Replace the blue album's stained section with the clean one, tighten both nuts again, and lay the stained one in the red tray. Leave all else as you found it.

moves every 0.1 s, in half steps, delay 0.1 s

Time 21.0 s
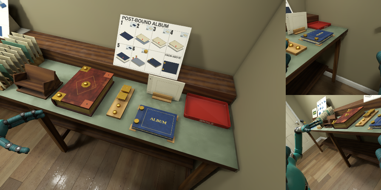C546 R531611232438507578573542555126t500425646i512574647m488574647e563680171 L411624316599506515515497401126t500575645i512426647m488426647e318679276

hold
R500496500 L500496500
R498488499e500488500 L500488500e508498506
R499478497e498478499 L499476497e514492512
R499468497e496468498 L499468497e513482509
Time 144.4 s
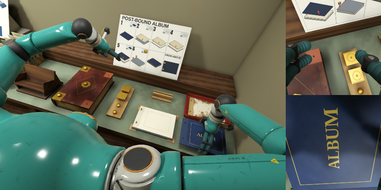C546 R582658336499600498471498404126t500418641i512581642m488581642e584571268 L468607418534579551583500445066t500542645i512459647m488459646e378589385

R418492536e500502543
R408494538e500506552
R404488545
R402494541499500502500
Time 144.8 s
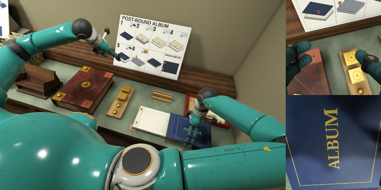C546 R563656345500600498471498404126t500418641i512581642m488581642e584572281 L468607418534579551583500445066t500542645i512459647m488459646e378589385

R402492541
R407496540
R416502535e483508572
R434508527502500501500e485506555
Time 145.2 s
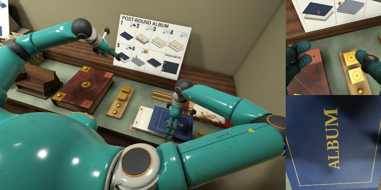C546 R542655353500600498471498404126t500418641i512581642m488581642e581575297 L468607418534579551583500445066t500542645i512459647m488459646e378589385

R456512515e487508538 L500500500
R478508507e493504519
hold
hold
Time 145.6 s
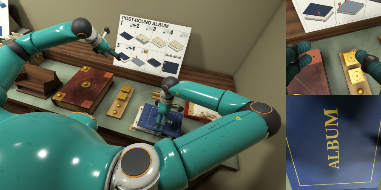C546 R534657356499600498471498404126t500418641i512581642m488581642e579576302 L468607418534579551583500445066t500542645i512459647m488459646e378589385

hold
R480500508499500497500
R464502513497500492500
R467506512497500492500
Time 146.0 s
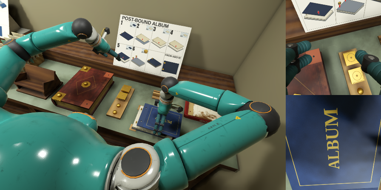C546 R533657357500600498471498404126t500418641i512581642m488581642e579576304 L468607418534579551583500445066t500542645i512459647m488459646e378589385

R481512506
R495514502
R498512499
R497508501
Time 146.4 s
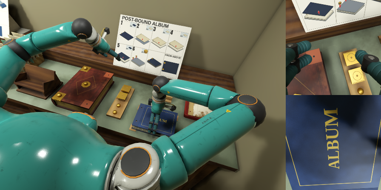C546 R528660358504600497471498404126t500418641i512581642m488581642e576578310 L468607418534579551583500445066t500542645i512459647m488459646e378589385

hold
R500502500
R499502497
hold
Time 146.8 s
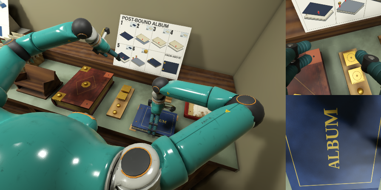C546 R528661358504600497471498404126t500418641i512581642m488581642e576578310 L468607418534579551583500445066t500542645i512459647m488459646e378589385

R501500498
R503500499
R504502502
hold
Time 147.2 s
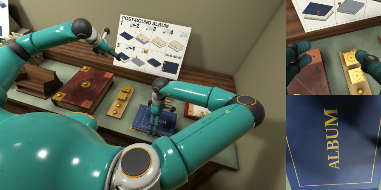C546 R528661358503600497471498404126t500418641i512581642m488581642e576578310 L468607418534579551583500445066t500542645i512459647m488459646e378589385

R501502503
R499500502
R498500499
hold
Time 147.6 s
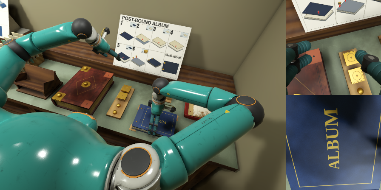C546 R528662358504600497471498404126t500418641i512581642m488581642e576579310 L468607418534579551583500445066t500542645i512459647m488459646e378589385

R500498500498500499500
hold
hold
R500502500501500503500
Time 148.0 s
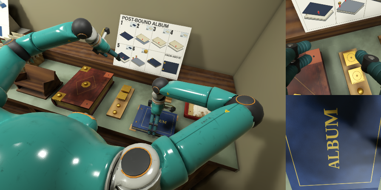C546 R528662358504600496471497404126t500418641i512581642m488581642e576579311 L468607418534579551583500445066t500542645i512459647m488459646e378589385

R500506500503500504500t500513505i500487505m500488505
Rt500504502i500496502m500496502
Rt500499500i500501500m500501500
Rt500498499i500502499m500502499
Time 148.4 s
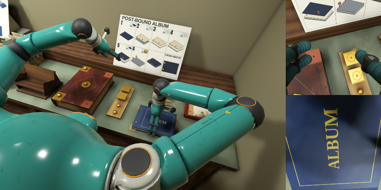C546 R528663358502600497471498404126t500417640i512582642m488582642e576579310 L468607418534579551583500445066t500542645i512459647m488459646e378589385

Rt500497498i500503498m500503498
Rt500496497i500504497m500504497
Rt500495496i500506496m500506496
Rm500504497
Rt500497498
